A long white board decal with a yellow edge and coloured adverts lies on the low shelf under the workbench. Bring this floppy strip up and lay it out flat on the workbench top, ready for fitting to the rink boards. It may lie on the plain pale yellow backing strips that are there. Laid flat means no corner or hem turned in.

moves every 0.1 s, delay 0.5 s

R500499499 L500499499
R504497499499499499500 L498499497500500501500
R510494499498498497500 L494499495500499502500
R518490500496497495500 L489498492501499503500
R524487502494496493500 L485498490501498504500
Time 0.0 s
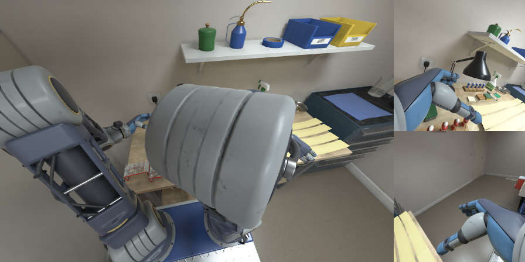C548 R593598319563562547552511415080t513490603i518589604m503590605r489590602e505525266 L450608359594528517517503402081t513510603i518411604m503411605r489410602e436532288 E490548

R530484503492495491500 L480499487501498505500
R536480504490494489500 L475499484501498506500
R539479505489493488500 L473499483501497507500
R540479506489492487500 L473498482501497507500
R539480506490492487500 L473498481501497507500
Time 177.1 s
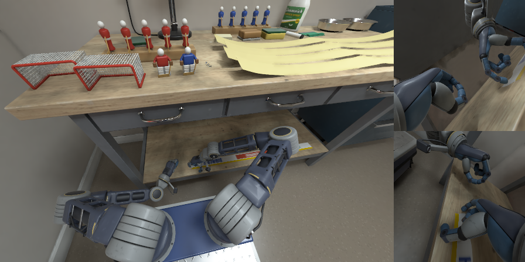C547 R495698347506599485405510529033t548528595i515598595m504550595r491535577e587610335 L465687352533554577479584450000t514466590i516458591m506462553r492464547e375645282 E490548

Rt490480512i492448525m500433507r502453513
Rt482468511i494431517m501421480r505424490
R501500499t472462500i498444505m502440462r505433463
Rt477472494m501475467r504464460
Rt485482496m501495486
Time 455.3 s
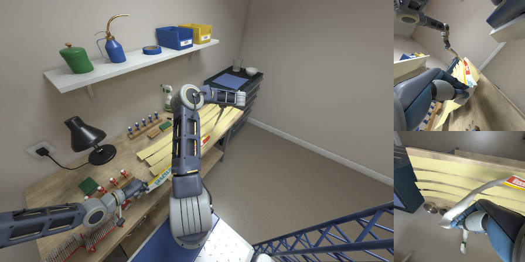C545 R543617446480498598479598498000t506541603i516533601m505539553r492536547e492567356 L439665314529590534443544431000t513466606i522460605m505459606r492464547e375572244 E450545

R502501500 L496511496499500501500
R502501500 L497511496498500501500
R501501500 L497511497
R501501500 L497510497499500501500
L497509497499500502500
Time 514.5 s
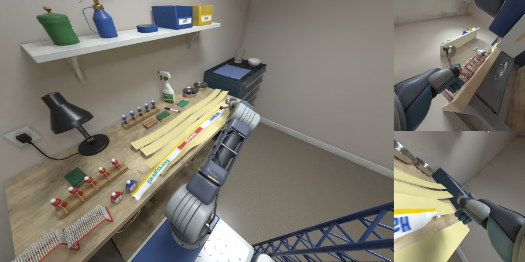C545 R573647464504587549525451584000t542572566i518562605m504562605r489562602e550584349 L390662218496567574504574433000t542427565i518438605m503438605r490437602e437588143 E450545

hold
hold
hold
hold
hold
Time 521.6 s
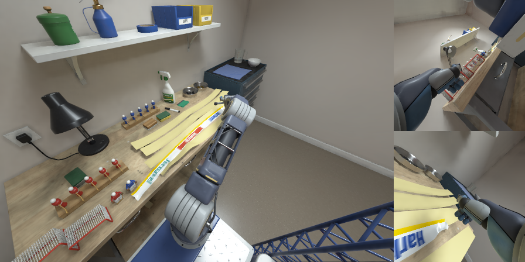C545 R556639466498591541520460589000t542572566i518562605m504563605r489563602e542576350 L390662218496567574504574433000t542427565i518438605m503438605r490437602e437588143 E450545

R538520499507506498500
R533516499506505498500
R525511499505503498500
R518508499504502499500
R509504499
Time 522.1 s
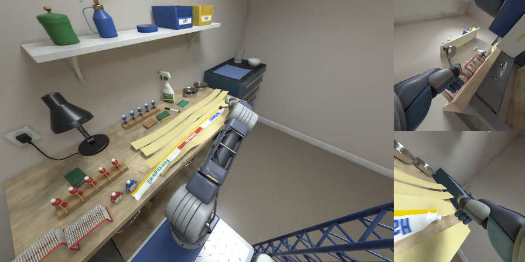C545 R571647466504587550525451584000t542573566i518562605m504563605r489563602e547585351 L390662218496567574504574433000t542427565i518438605m503438605r490437602e437588143 E450545

hold
hold
hold
R496498500500500501500
R491496500500499502500
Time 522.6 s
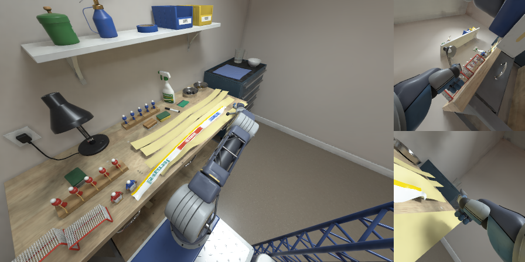C545 R585654466509582557529443577000t542573566i518562605m504563605r489563602e551594351 L390662218496567574504574433000t542427565i518438605m503438605r490437602e437588143 E450545

R486495501500497504500
R483494502500496505500
R478494504500495506500
R473495507501495507500
R472497510501495508500
R472498511500494508500
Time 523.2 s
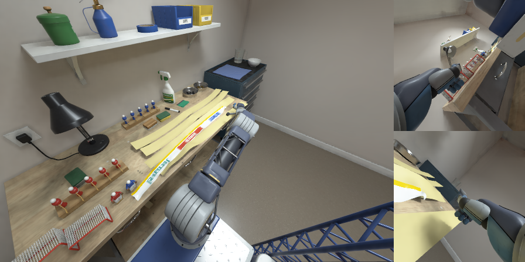C545 R582653466506582557529444578000t542573566i518562605m504563605r489563602e551593351 L390662218496567574504574433000t542427565i518438605m503438605r490437602e437588143 E450545

R474498512499496506500
R474500513498497503500
R477504513
R486508509499499501500
R492508505499499501500
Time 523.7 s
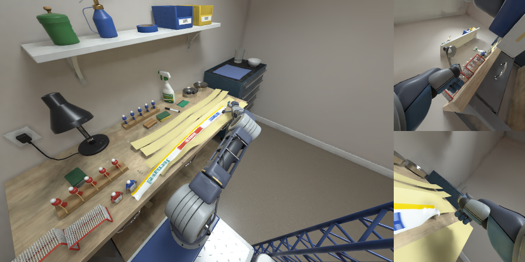C545 R569651470492581557529447580000t542573566i518562605m504563605r489563602e553596350 L390662218496567574504574433000t542427565i518438605m503438605r490437602e437588143 E450545

R498509502
R500508500
R500507499
R500505499
R500505500
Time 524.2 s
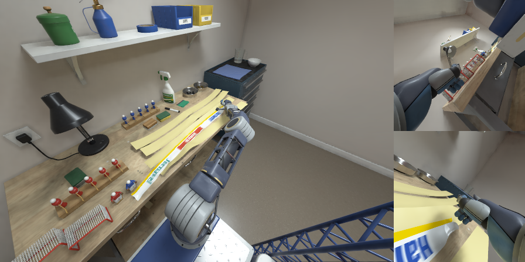C545 R558654476485582555528450582000t542572566i518562605m504563605r489563602e549602354 L390662218496567574504574433000t542427565i518438605m503438605r490437602e437588143 E450545

R499505500
R499504499
R500504499
R500504499
R500503499
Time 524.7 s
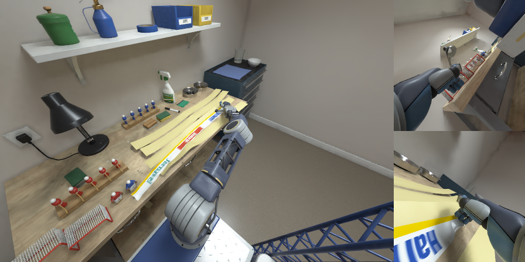C545 R557658477485583554527451583000t542572566i518562605m504563605r489563602e549605354 L390662218496567574504574433000t542427565i518438605m503438605r490437602e437588143 E450545

R500502499
R500502500
R500502500
R501501499
R501501499
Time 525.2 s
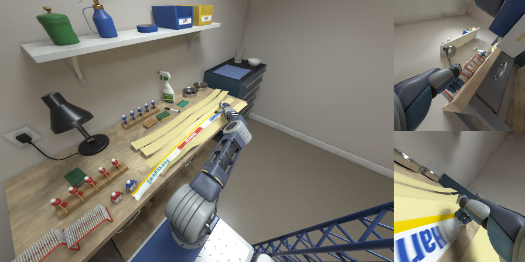C545 R557660477485583554527450582000t542573566i518562605m504563606r489563603e549606355 L390662218496567574504574433000t542427565i518438605m503438605r490437602e437588143 E450545

hold
hold
hold
hold
hold
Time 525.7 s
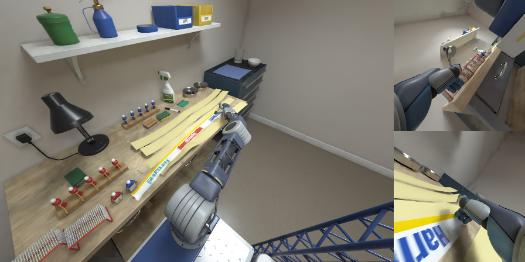C545 R557661477485583555527450582000t542573566i518562605m504563606r489564603e548607355 L390662218496567574504574433000t542427565i518438605m503438605r490437602e437588143 E450545

R501500498
hold
R502500498
R502501499
hold
Rr501498499
Rr501497499
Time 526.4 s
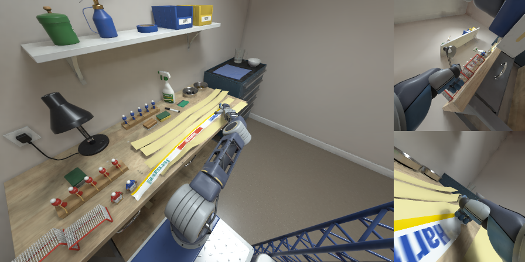C545 R557662477485583555527450582000t542573566i518562605m504564606r489564603e549607355 L390662218496567574504574433000t542427565i518438605m503438605r490437602e437588143 E450545

Rr501496499
Rm499498499r500496499
Rr499495499
R500500499r498495500
Rm500499500r498496500
Rr498496501
Rr499497501
R501500500r500498500
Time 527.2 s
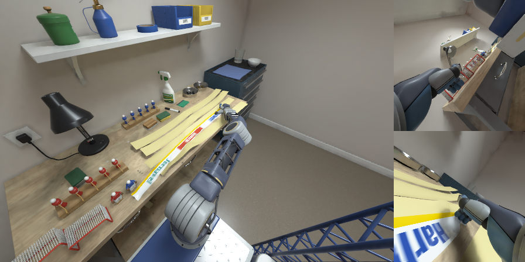C545 R557662476485582555527450582000t542572566i518562605m503563605r490563602e549607355 L390662218496567574504574433000t542427565i518438605m503438605r490437602e437588143 E450545

R501498502r501500500
R500497504r502502499
R499495505r502503499
R497497506499501498500r501502500
R498500506498504494500r500501500
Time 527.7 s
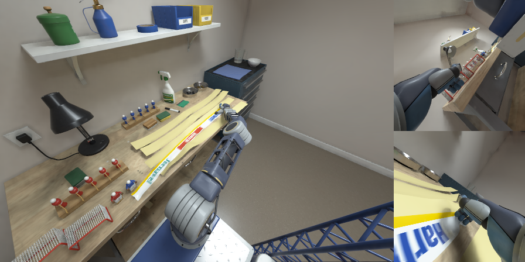C545 R557661476485582555527450582000t542572566i518562605m503562605r488561603e549607354 L390662218496567574504574433000t542427565i518438605m503438605r490437602e437588143 E450545

R499500507498505492500r499500500
R501499506497506490500
R501502505497507490500
R501499504498505493500
R501500501
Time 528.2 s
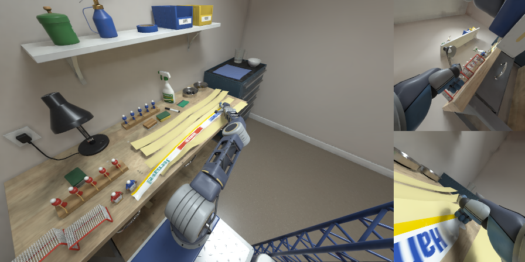C545 R556661479488584553527451583000t542572566i518562605m503562605r490563602e544607358 L390662218496567574504574433000t542427565i518438605m503438605r490437602e437588143 E450545

hold
R500501499
hold
hold
hold
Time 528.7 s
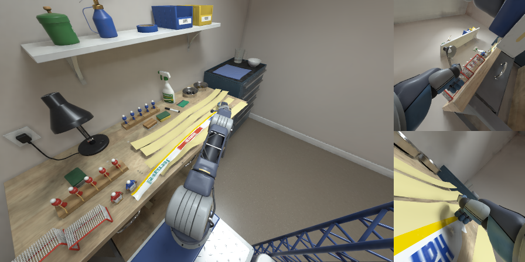C545 R557661482505586550528451582000t542573566i518562605m503562605r490563602e530603364 L391662218496567574504574433000t542427565i518438605m503438605r490437602e437588143 E450545

hold
hold
R502500499
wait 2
R501496499
R501491498
R499484495
R498479492500499500500
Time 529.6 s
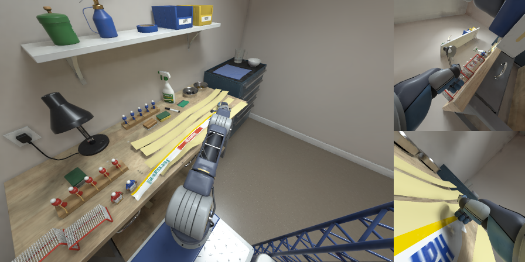C545 R557662481505586550528451582000t542573566i518562605m503562605r490563602e530603364 L390662218496567574504574433000t542427565i518438605m503438605r490437602e437588143 E450545

R496475488499498500500
R497473484498498500500
R498472481496497501500
R500474480495495502500
R502477482496495502500
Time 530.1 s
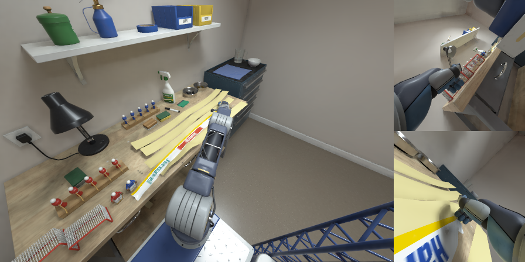C545 R557658480505587550528451583000t542573566i518562605m503562605r490563602e529596363 L390662218496567574504574433000t542427565i518438605m503438605r490437602e437588143 E450545

R502481484496496501500
R502487487497497501500
R503490491498498501500
R502495495
R501497498500499500500
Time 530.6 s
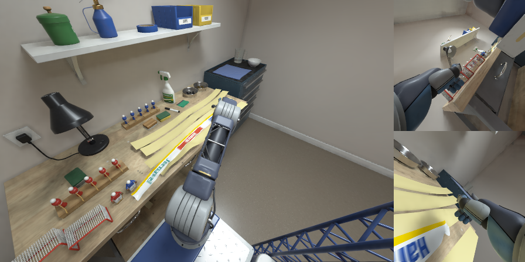C545 R556644471501589545523456587000t542572566i518562605m503562605r490563602e537579355 L391662218496567574504574433000t542427565i518438605m503438605r490437602e437588143 E450545

hold
hold
hold
hold
hold
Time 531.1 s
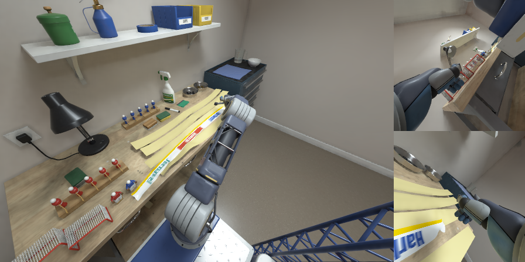C545 R556639466498591542520460589000t542572566i518562605m503562605r490563602e542575350 L390662218496567574504574433000t542427565i518438605m503438605r490437602e437588143 E450545

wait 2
R505500500500501499500
R511500501501502499500
R517501501502502498500
R523504500502503497500
R528508500502504496500
R532511499503504496500
R534513498503504495500
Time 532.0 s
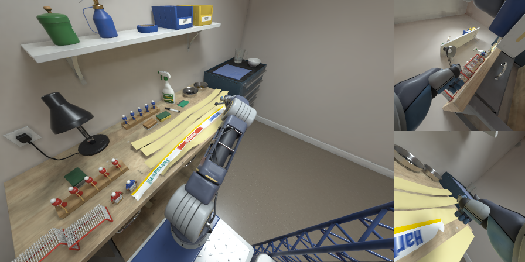C545 R559639467499591542521459589000t542573566i518562605m503562605r490563602e542576350 L390662218496567574504574433000t542427565i518438605m503438605r490437602e437588143 E450545

R534515496503505495500
R532516496503504497500
R532518495502502498500
R531520494
R527522494
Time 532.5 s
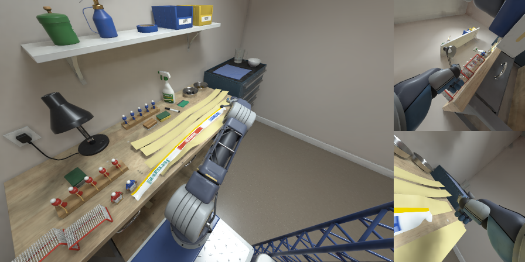C545 R574644466509589546523454586000t542573566i518562605m503562605r490563602e544582352 L390662218496567574504574433000t542427565i518438605m503438605r490437602e437588143 E450545

R519524496
R510523498
R503518499
R501513500
R499507501
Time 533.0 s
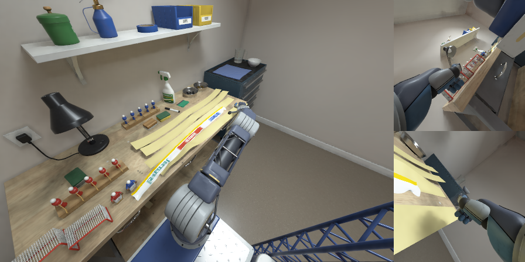C545 R590655464514587548524451583000t542573566i518562605m503562605r490563602e553596350 L390662218496567574504574433000t542427565i518438605m503438605r490437602e437588143 E450545

R497503502
R496500503
R496499503
R497499503
R497499503
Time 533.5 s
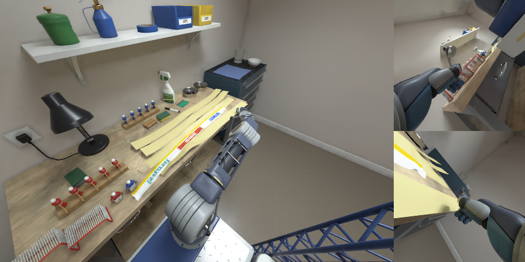C545 R593664464514587548525450583000t542572566i518562605m503562605r490563602e555605350 L390662218496567574504574433000t542427565i518438605m503438605r490437602e437588143 E450545

R496500503
R496499503
R497499502
R498499502
hold
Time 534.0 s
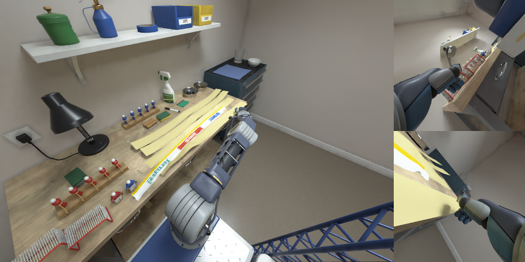C545 R590664466514587548525450583000t542572566i518562605m503562605r490563602e553605351 L390662218496567574504574433000t542427565i518438605m503438605r490437602e437588143 E450545

R499499500
hold
hold
hold
hold
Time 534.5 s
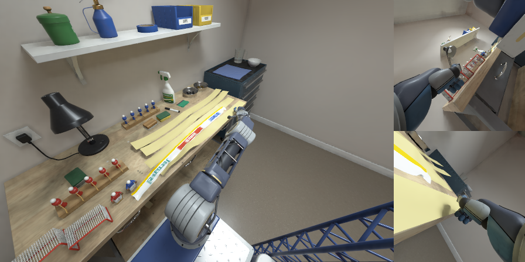C545 R589664467514587548525450583000t542572566i518562605m503562605r490563602e551606353 L390662218496567574504574433000t542427565i518438605m503438605r490437602e437588143 E450545

R503497496
R505494493
R503488491
R498481492
R494473491
R491470489499499501500
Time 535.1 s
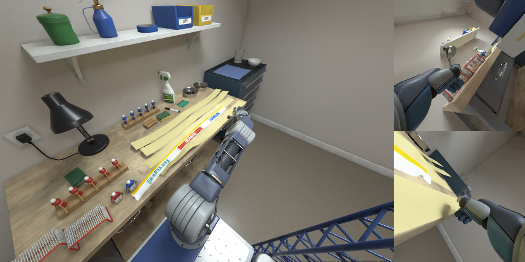C545 R589664467514587548524450583000t542573566i518562605m503562605r490563602e552605352 L390662218496567574504574433000t542427565i518438605m503438605r490437602e437588143 E450545

R487470489499498503500
R484472490498497504500
R480474492498497505500
R476477494498496505500
R476483495498497504500
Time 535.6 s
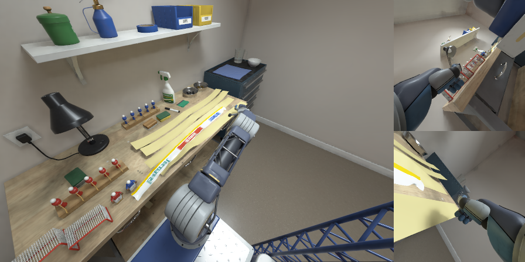C545 R587651461512587547524451584000t542573566i518562605m503562605r490563602e551589350 L390662218496567574504574433000t542427565i518438605m503438605r490437602e437588143 E450545

R479488496499498503500
R484493497499498503500
R489496498
R494498499
hold
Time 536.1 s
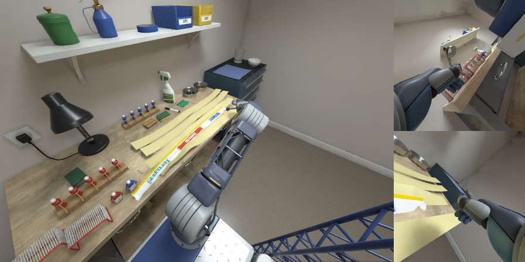C545 R576641458504589545523455586000t542573566i518562605m503562605r490563602e551576344 L390662218496567574504574433000t542427565i518438605m503438605r490437602e437588143 E450545

hold
hold
hold
hold
Re498499501
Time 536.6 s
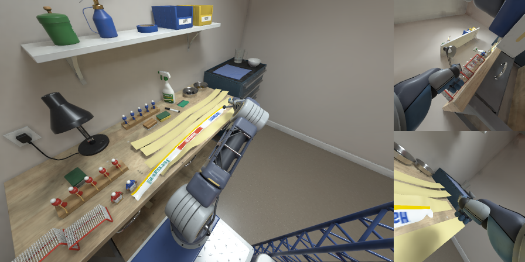C545 R570639458501590544523457587000t542572566i518562605m503562605r490563602e549573343 L390662218496567574504574433000t542427565i518438605m503438605r490437602e437588143 E450545

Re495498502
Re492497504
Re491496505
Re489495506
Re487496507
Re485496508
Re483496509
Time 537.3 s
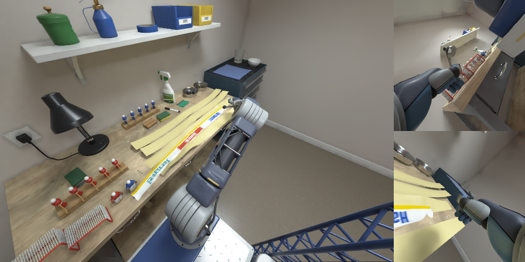C545 R570639458501590544523457587000t542572566i518562605m503562605r490563602e547572344 L390662218496567574504574433000t542427565i518438605m503438605r490437602e437589143 E450545

R500498498500499500500e483496508
R499496492500497500500e490492501 L501499500
R497493485500495499500e498486492 L501496499
R495489476500492498500e502480485 L501494499
R493487468500489497500 L501493499e499492503
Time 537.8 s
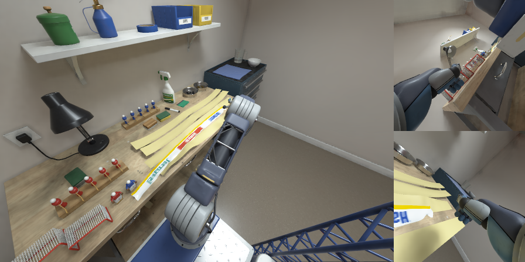C545 R570638458501590545523457587000t542572566i518562605m503562605r490563602e540569348 L390662218496567574504574433000t542427565i518438605m503438605r490437602e437588143 E450545

R491484460500486497500 L501491499e499489504
R488483454499484497500 L501490498e500488504
R486484451499483496500 L502490498e500488504
R485486451500482496500 L502490499e500488504
R486490453500481498500 L502489499e501489504
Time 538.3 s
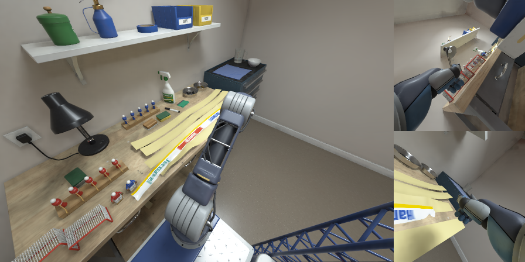C545 R568635450498589545513456589000t542573566i518562605m503562605r490563602e538561343 L391661218495567574504574433000t542427565i518438605m503438605r490437602e437586144 E450545

R486492456499481499500 L501489499e501489504
R487494458499481500500 L501490498e500487505
R487494459499481500500 L502490499e500488505
R487495459499481500500e497491488 L502489499e501488505
R486496459499481500500 L502489499e501488505
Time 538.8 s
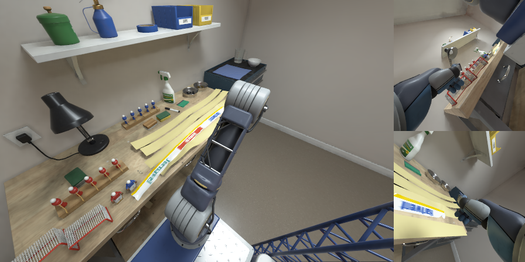C545 R561627426492590543483456588000t542573566i518562605m503562605r489563602e538547328 L391656218496567574504574433000t542427565i518438605m503438605r490437602e437580146 E450545

R484497460499481500500 L502490498e500488506
R484497462499482500500 L502490498e500489506
R485498466499484500500 L501491499e501490505
R486499471499487500500 L501492499e501492504
R488500477499490501500 L501494499e498492505
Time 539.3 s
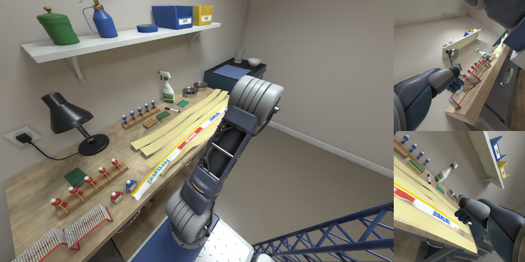C545 R552624401477591536451458576000t542573566i518562605m503562605r489563602e537541320 L392649217495567574504574433000t542427565i518438605m503438605r490437602e438573149 E450545

R491500484500493501500 L501496499e496493505
R496500492 Le497496503
R499499497500499500500
hold
hold
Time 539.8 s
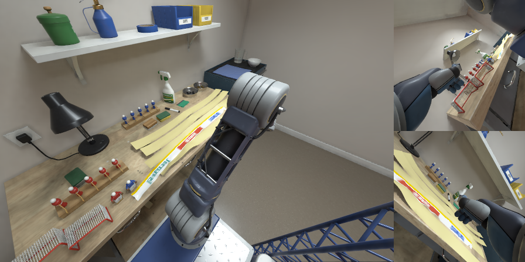C545 R544623385470591528434458562000t542573566i518562605m503562605r489563602e535538315 L392645217495567574504574433000t542427565i518438605m503438605r490437602e438568152 E450545

E503500
E522500
E552500
E583500
E602500
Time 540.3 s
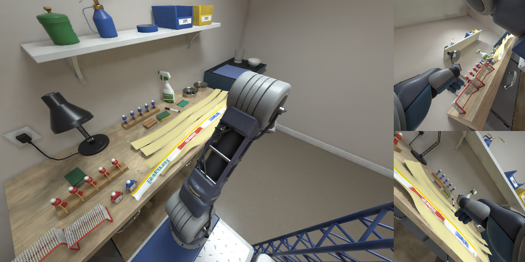C545 R542623382468591527431458559000t542572566i518562605m503562605r489563602e535537314 L392645217496567574504574433000t542427565i518438605m503438605r490437602e437567152 E450545

E600500
E578500
hold
hold
hold
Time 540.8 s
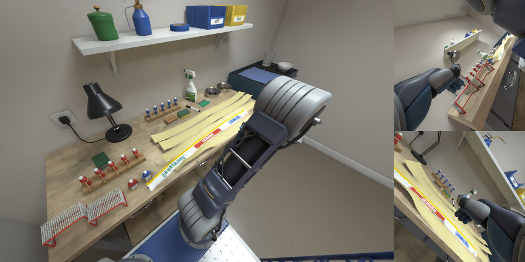C545 R563626369473591532441458569000t542572566i518562605m503562605r489563602e545540304 L389648230507567574494574433000t542427565i518438605m503438605r490437602e422570159 E466545

hold
hold
hold
hold
R500500499 L500500500
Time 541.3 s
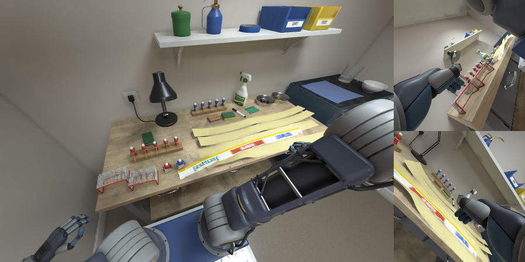C545 R611624341487591540472458586000t542573566i518562605m503562605r489563602e570538286 L397645277534567566469574440000t542427565i518438605m503438605r490437602e402567198 E482545

R500503499 L500502500
R500506500e500506501 L500506499e500506500
R500509500e499511500 L500509499e501509501
R500511499e499514500 L500512500e501512501
R501514499e500516500 L501514500e501515500
R501518500e500519500 L501518499e501519500
R500521499e500522500 L500521499e500522500
R500524499e501523500 L500524499e499524500
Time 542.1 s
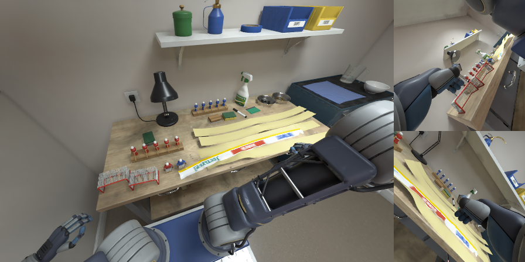C545 R611626340487591540472458586000t542573566i518562605m503562605r489563602e571540286 L398647277535567565468574441000t542427565i518438605m503438605r490437602e402570199 E482545

R500526500e503524501 L500526500e497526499
R500525500e503523501 L500525500e498525499
R500523499e501522500 L500523499e499523499
R500521499e500521500 L500521499e500521500
R500520499e500521500 L500520499e501520500
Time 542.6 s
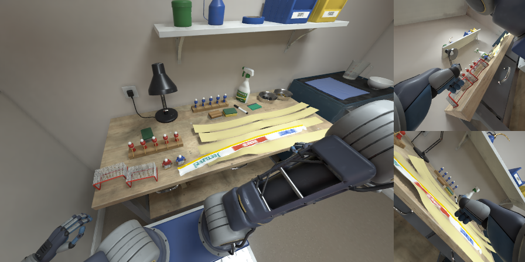C545 R613628337487591540472458587000t542573566i518562605m503562605r489563602e572543283 L399650275535567565468574441000t542427565i518438605m503438605r490437602e402573197 E482545

R500520500e500521500 L500520500e501520500
R501521499e500521500 L500520500e500521500
R501519499e500520500 L500519500e500520500
R500518500e499519500 L500519499e501519500
R500520500e500520500 L500520499e500520500
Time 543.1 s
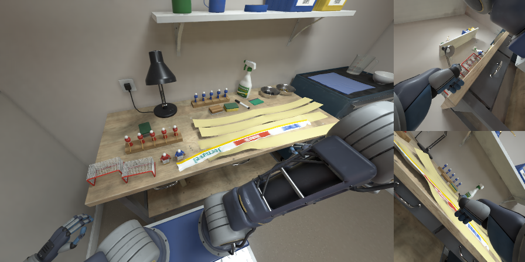C545 R615631334487591540472458586000t542572566i518562605m503562605r489563602e575545281 L401652272535567565468574441000t542427565i518438605m503438605r490437602e404575193 E482545

R500521499e500521500 L500520499e500520500
R500520499e500521500 L500519500e500520500
R500520500e500521500 L500521500e500521500
R500520500e500521500 L500521499e500521500
R500520499e500521500 L500520499e500521500
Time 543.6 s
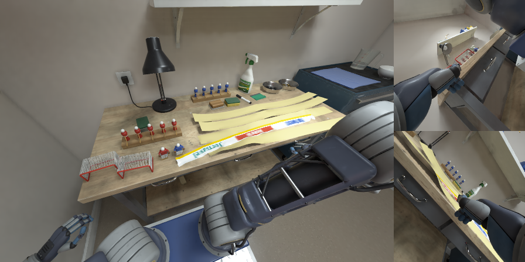C545 R610628334487591540472458587000t542572566i518562605m503562605r489563602e570542280 L396650272535567565468574441000t542427565i518438605m503438605r490437602e399572193 E482545

R500519499e500520500 L500519500e501520500
R500519500e500520500 L501519500e500520500
R500519500e500520500 L501520499e500520500
R501520499e500520500 L500520499e500520500
R500520499e500521500 L500519500e500520500
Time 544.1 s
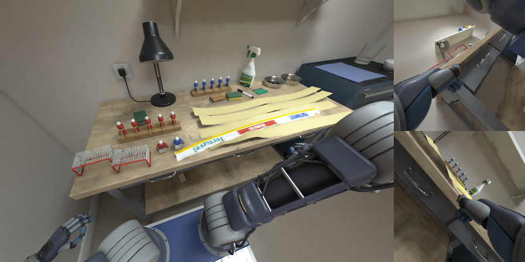C545 R612630337487591540472458586000t542572566i518562605m503562605r489563602e572544283 L398651273535567566469574441000t542427565i518438605m503438605r490437602e402574195 E482545

R500521500e500521500 L500520500e500521500
R500520500e500521500 L500520499e500521500
R500521499e500521500 L500521499e500521500
R500520499e500521500 L500520500e500520500
R500520500e500521500 L500521500e500521500
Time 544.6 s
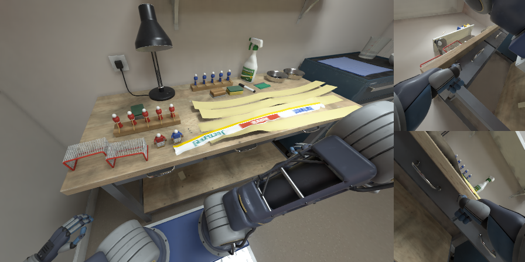C545 R611627339487591540472458587000t542573566i518562605m503562605r489563602e570541286 L397649277535567565468574441000t542427565i518438605m503438605r490437602e400572198 E482545

R501520500e500521500 L500521500e500521500
R501521499e500521500 L500521499e500521500
R500520499e500521500 L500520499e500520500
R500520500e499520500 L500519500e501520500
R500520500e500521500 L500520500e500520500
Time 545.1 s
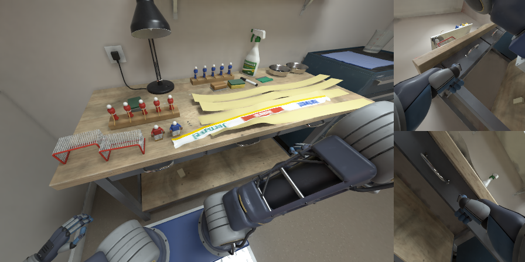C545 R612627338487591540472458586000t542573566i518562605m503562605r489563602e572541284 L398648275535567565469574441000t542427565i518438605m503438605r490437602e401571197 E482545

R500520500e500521500 L501520500e500521500
R500521499e500521500 L500521499e500521500
R500521499e500521500 L500521499e500521500
R500520499e500521500 L500520500e500520500
R500519500e500520500 L500520500e500520500
